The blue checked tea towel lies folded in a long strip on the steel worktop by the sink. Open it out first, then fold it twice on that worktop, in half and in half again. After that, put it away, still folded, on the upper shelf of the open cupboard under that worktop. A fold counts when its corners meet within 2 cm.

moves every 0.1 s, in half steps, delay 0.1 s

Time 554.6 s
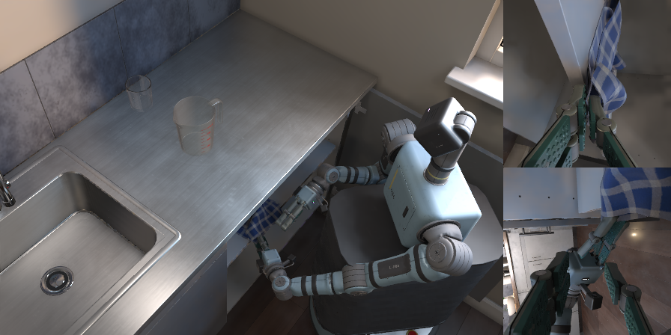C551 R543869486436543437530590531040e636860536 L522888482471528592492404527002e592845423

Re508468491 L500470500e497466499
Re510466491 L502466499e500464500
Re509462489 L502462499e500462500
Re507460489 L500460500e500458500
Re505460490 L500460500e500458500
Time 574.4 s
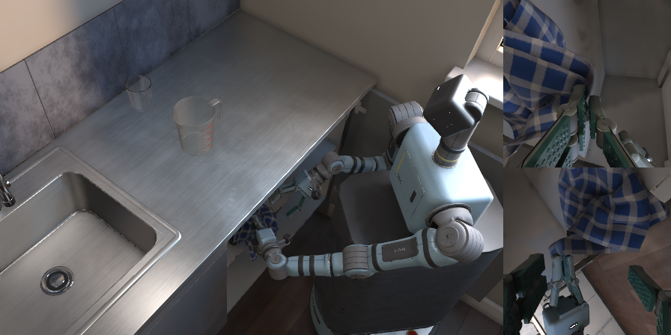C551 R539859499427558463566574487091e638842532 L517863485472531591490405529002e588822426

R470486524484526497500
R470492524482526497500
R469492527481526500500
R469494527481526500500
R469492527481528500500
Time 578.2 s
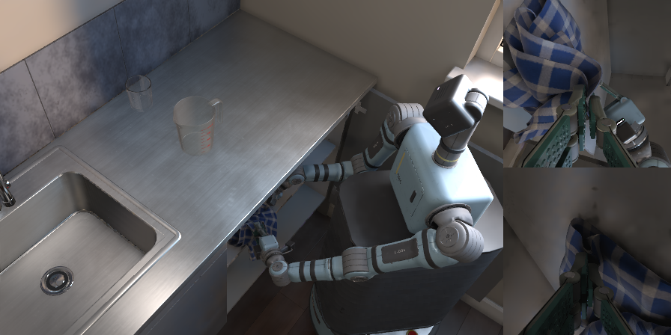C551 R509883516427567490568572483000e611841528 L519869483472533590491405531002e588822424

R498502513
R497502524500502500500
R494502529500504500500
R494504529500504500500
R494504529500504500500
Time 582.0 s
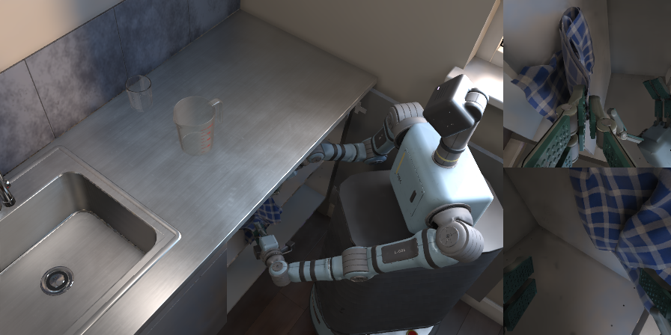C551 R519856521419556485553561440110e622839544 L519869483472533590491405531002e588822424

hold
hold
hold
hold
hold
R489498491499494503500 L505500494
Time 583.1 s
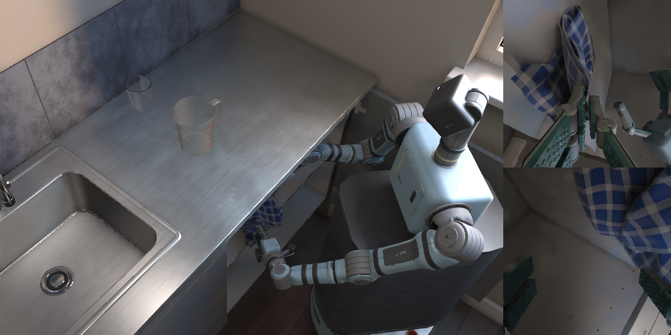C551 R514854515419552474556559442110e618839543 L521870479473533591491406532002e591825423

R484496488497490503500 L510500484503504501500
L509500482
L507498483502502499500
L508498485502502499500
L506500492
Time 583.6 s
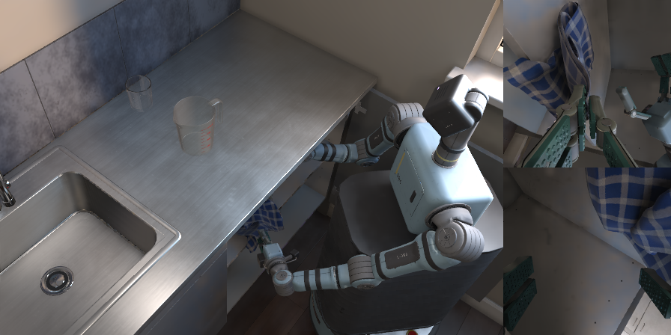C551 R511854513420550467559559445110e615838543 L523869475475532591492405530002e593827420

hold
L500500500
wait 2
L499500498
L492500494500496500500
L482500489500492500500
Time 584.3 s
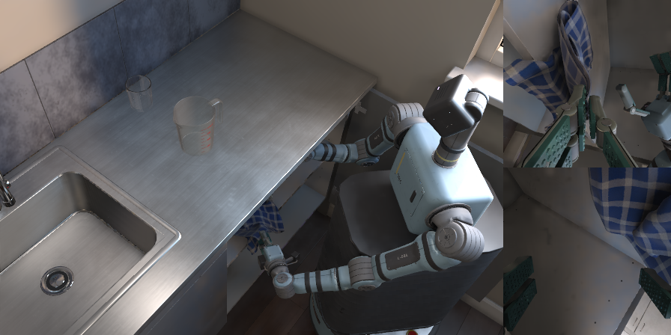C551 R511854513420550467559559445110e615838543 L524869474475531592492405530002e593827419

L477500488500490500500
L477500488500490500500
L487500492
hold
hold
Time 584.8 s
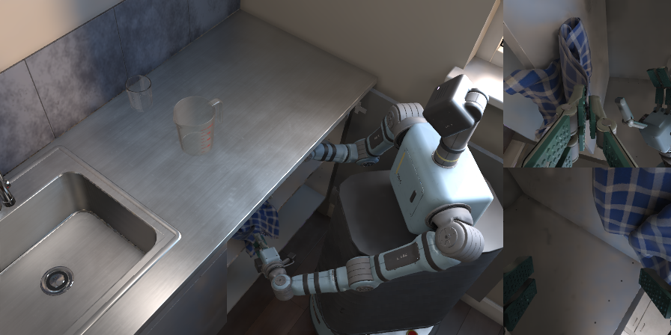C551 R511854513420550467559559445110e615838543 L519869471469531590490405529002e591826418

L500500500
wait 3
L500502500
Re499508503 L500508500e503512501
R500498500e495516504 L500516500e504522501
Re492524507 L500526500e504532501
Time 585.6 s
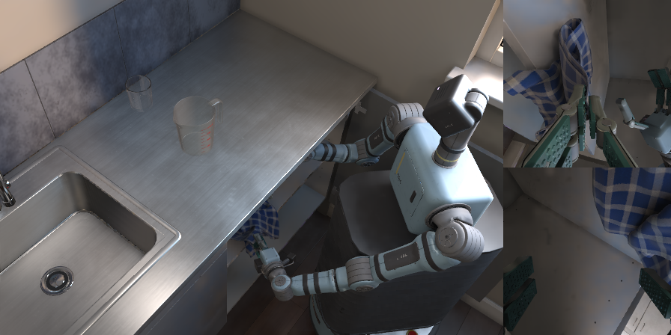C551 R511854513420550467559559445110e614839543 L519870471469531590490405529002e591826418

Re488526510 L500530500e503534501
R500498500500500500500e487530511 L500536500e503538501
Re484532509 L500540500e500540500
Re484532509 L500540500e500540500
R499500498e484530509 L500536500e503538501
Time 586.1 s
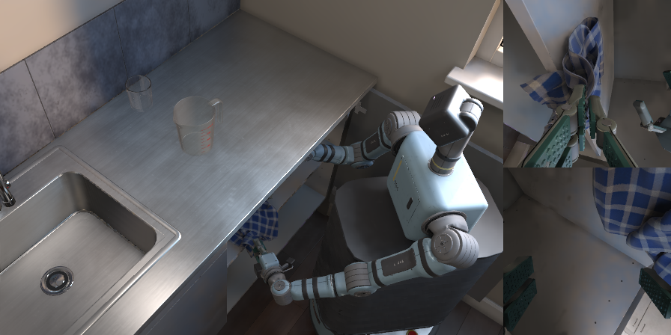C551 R511853513420550468559559445110e611846545 L519879471469531590490405529002e591835418

Re485526507 L500532500e503534501
R500502500e487522506 L500526500e501528502
Re491514505 L500518500e500518500
L500510500e500510500
Le500502500
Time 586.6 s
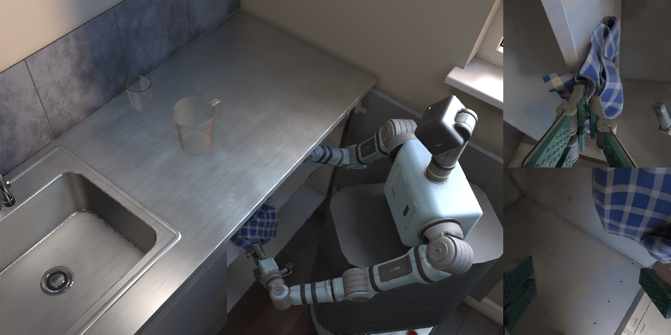C551 R511854513420550468559559445110e608853547 L519887471469531590490405529002e591843418

hold
hold
hold
R503500497500498500500
R511502482500492500500
R519506467502484499500
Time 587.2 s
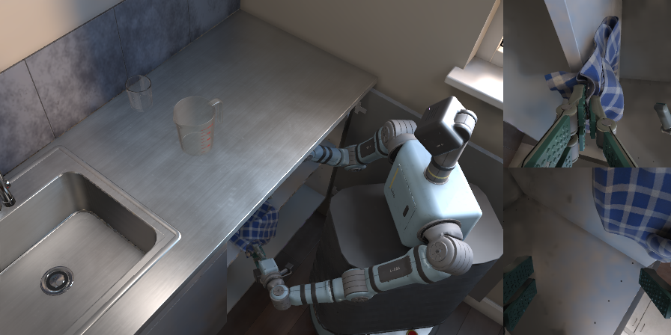C551 R511854512420550467559559445110e608853548 L519887471469531590490405529002e591844418

R523506459503480501500
R524506457503478501500
R524506457500478500500
R523506459500478500500
R515504474500486500500
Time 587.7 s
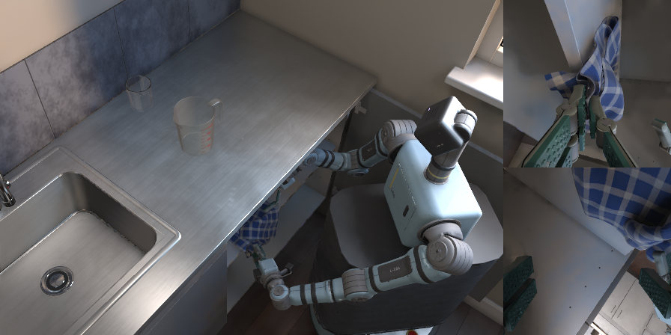C551 R517855503426550456567560456110e610855544 L519887471469531590490405529002e591844418

R508502491
hold
hold
L499500498500500500522
hold
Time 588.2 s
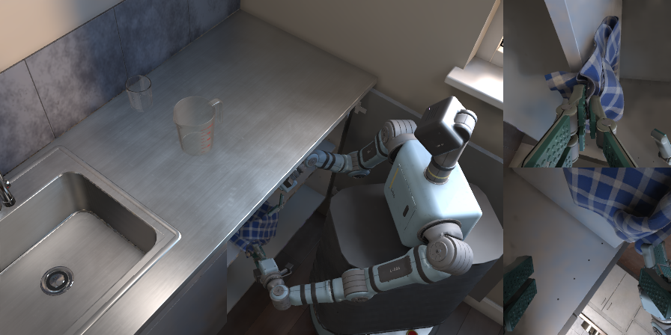C551 R519856499428550451569560460110e611856542 L519887471469531590490405529002e591844418

L501502497
L503502495
hold
L501502496500500500506
L503502491
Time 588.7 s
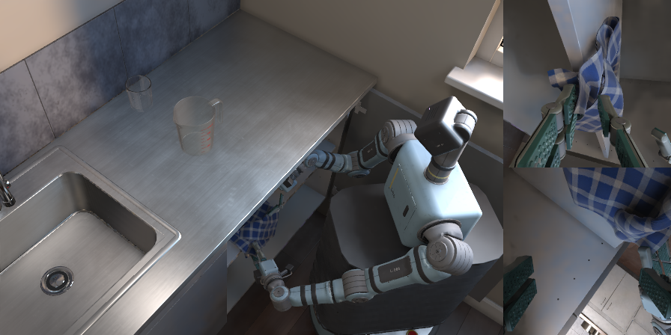C551 R519856499428550451569560460110e610856543 L519888471469531590490405529025e591844418

L507500483
L510500480503502501500
L509500481
L509500481
L509500481503502501500
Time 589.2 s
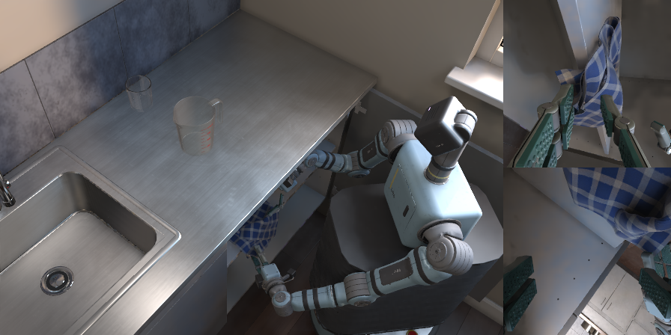C551 R519856499428550451569560460110e610856543 L521888467470530591491405528031e593845415

L509502481
L507500481503502501500
L507500487
L503500495
hold
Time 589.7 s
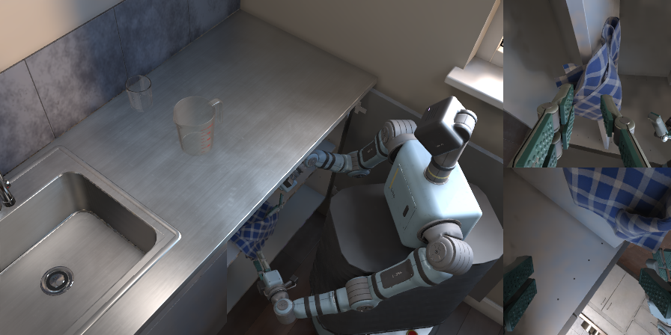C551 R519856499428550451569560460110e610856543 L523888462471528591492404527031e594846412

hold
hold
hold
hold
hold
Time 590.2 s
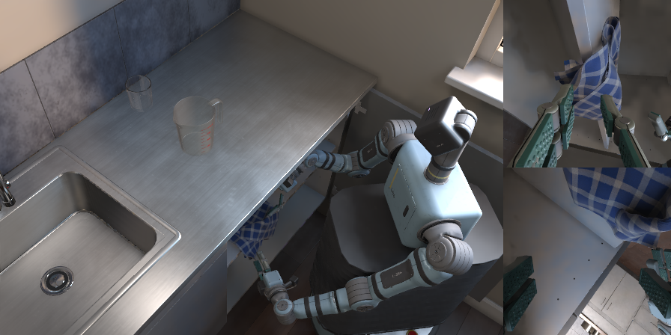C551 R519856499428550451569560460110e610856543 L523888462471528591492404527031e594846412

hold
hold
hold
hold
L497494509498502507504
L493490519495506516500
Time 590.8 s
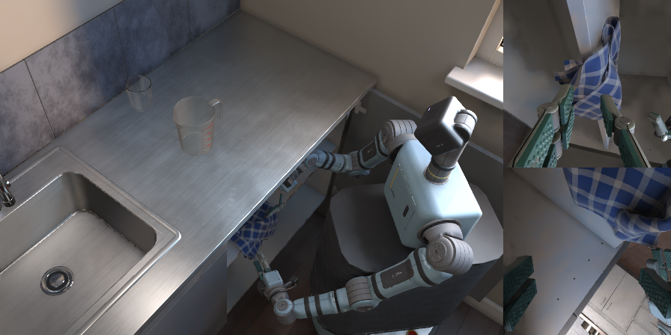C551 R519856499428550451569560460110e610856543 L523888462471528591492404527031e594846412

L493486525491508519500
L495486523493508519500
L495486523493508519500
L493488523493508519500
L493494523493506519500
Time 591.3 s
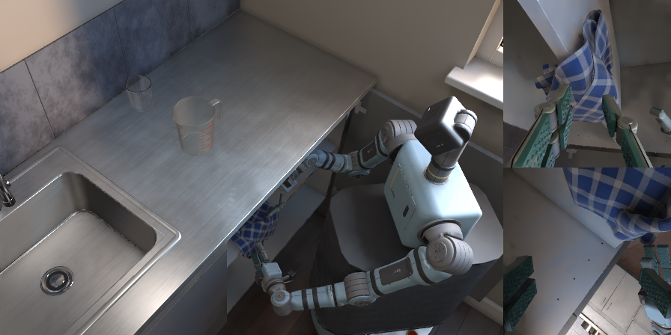C551 R519856499428550451569560460110e610856543 L521885468472529592511406533035e593845416

L496500520493504519500
L497502518493504519500
L496504520493504519500
L496502520493504519500
L495502518495504518500
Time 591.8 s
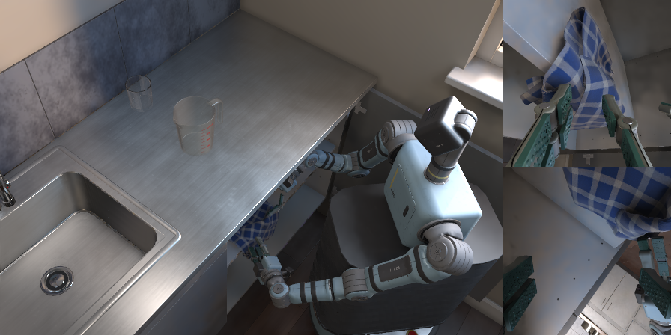C551 R519856499428550451569560460110e610856543 L520885474471529591528412537035e591844419

L499502511497502511500
hold
L500500500
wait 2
L499500503
L500498506498502501500
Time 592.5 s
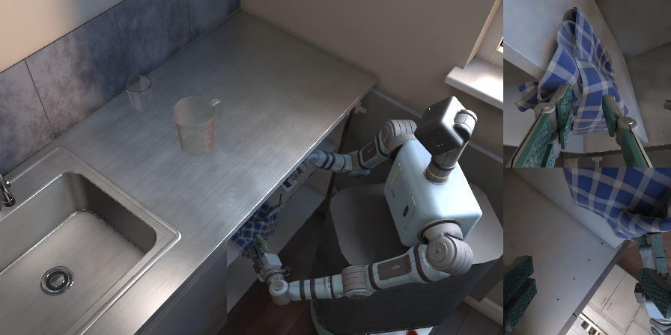C551 R519856499428550451569560460110e610856543 L519885476470529591535414538035e591843420

L499498509
L499498509
L498498507
L500498506
L499498509
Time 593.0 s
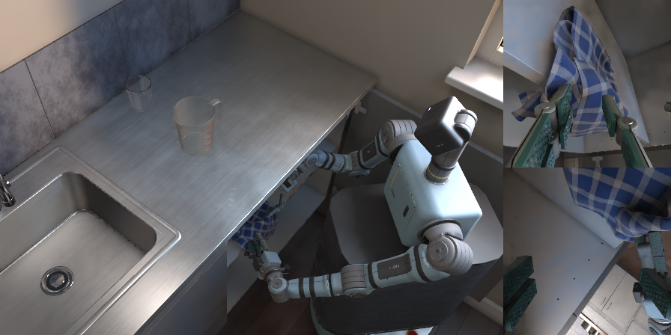C551 R519856499428550451569560460110e610856543 L519885477471529591535415539034e590842421

L499496509
L499496509
L498496507
L498492507501500497500
L497490505
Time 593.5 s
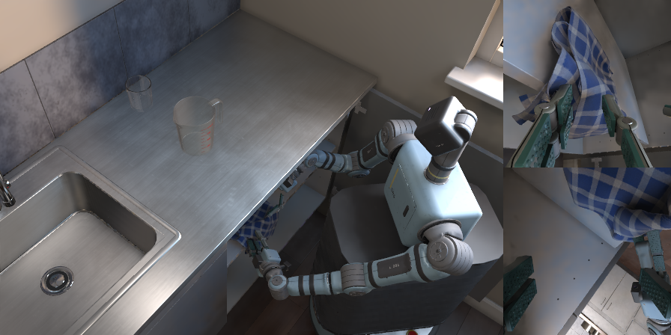C551 R519856499428550451569560460110e610856543 L519884479471530591535415539034e590842422

L497490505501498496500
L497490505501498496500
hold
L501498502502500499500
hold
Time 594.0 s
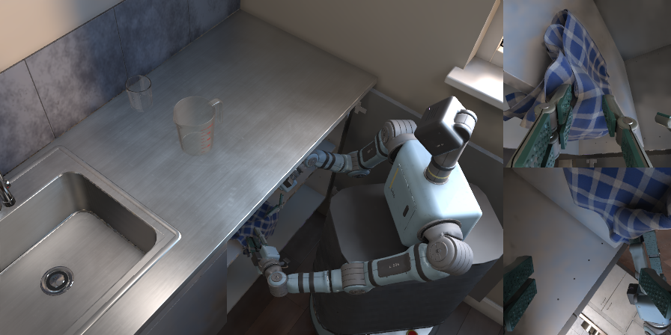C551 R519856499428550451569560460110e610856543 L518881480471530591532414539035e590842423

hold
hold
hold
hold
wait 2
L500500500494502500497
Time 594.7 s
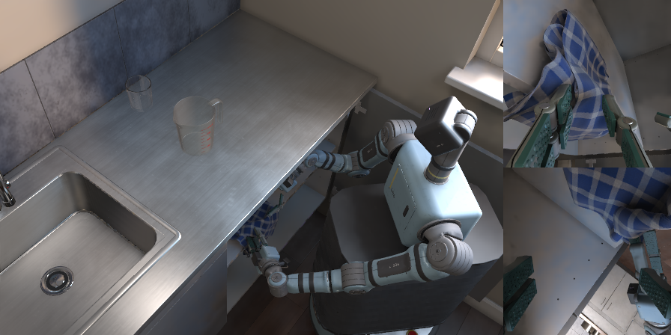C551 R519856499428550451569560460110e610856543 L518881481471529591532413538035e590842423

L499500503487506498500
L497500505484506497500
L497500503484506497500
L499500503484506497500
L499500503484506497500
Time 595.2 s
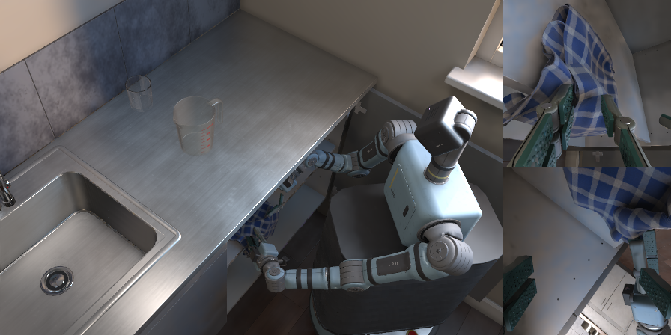C551 R519856499428550451569560460110e610856543 L518882481475539589532417545032e589841425

L497500503485506498500
L497500503487504498500
L499500503491502499500
hold
hold
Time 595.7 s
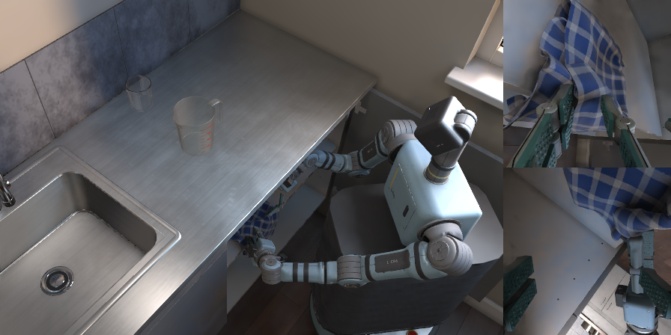C551 R519856499428550451569560460110e610856543 L517882482480550584533422554032e587838427

L500500500500500500491
hold
hold
hold
L500500500500500500490
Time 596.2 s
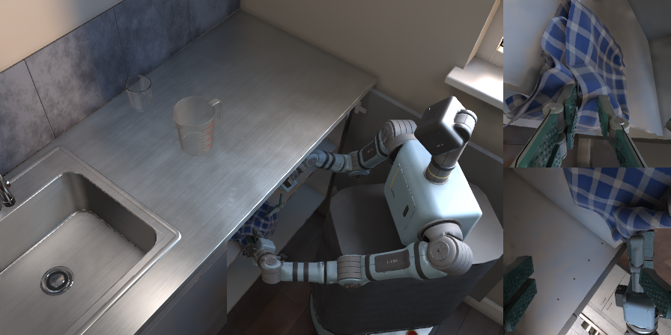C551 R519856499428550451569560460110e610856543 L517882482480550584533422554023e587838427

hold
hold
hold
L501500502500500500494
L501500502500500500494
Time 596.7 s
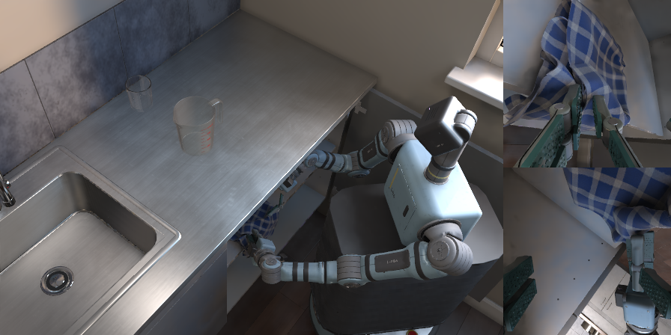C551 R519856499428550451569560460110e610856543 L517882482480550584533422554013e587838427

hold
L500500500500500500495
hold
hold
hold
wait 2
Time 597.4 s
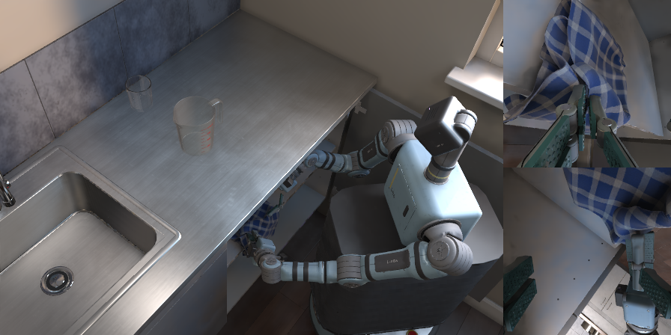C551 R519856499428550451569560460110e610856543 L517882482480550584533422554003e586838427

hold
hold
hold
L500498500502500499500
L503498495504498499500
L507498489507498496500
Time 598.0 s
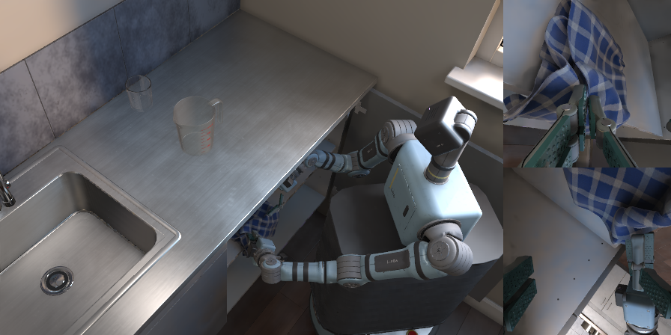C551 R519856499428550451569560460110e610856543 L517882482480550584532422553002e586838427

L510498486509496495500
L508496487509496495500
L508496487509496495500
L508496487509496495500
L508498487510494497500
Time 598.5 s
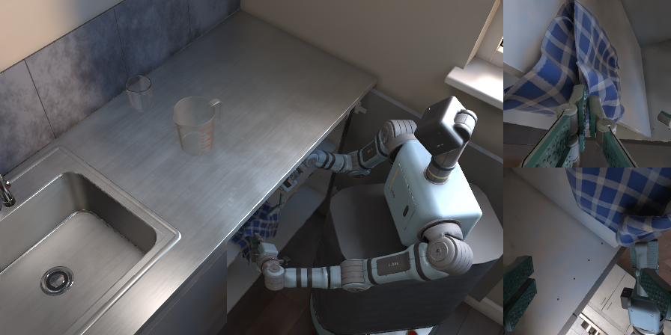C551 R519856499429550451569560460110e610856543 L519881479479545587527417549002e590841425

L507498487510494497500
L506498494
hold
hold
L500500500
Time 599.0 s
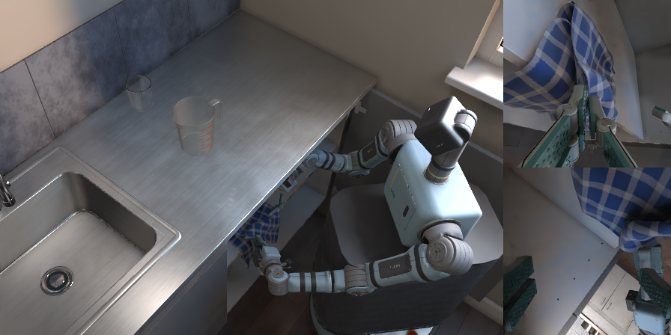C551 R519856499428550451569560460110e610856543 L521881477477541588524414546002e593844423

hold
hold
hold
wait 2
L499500503
L497500505
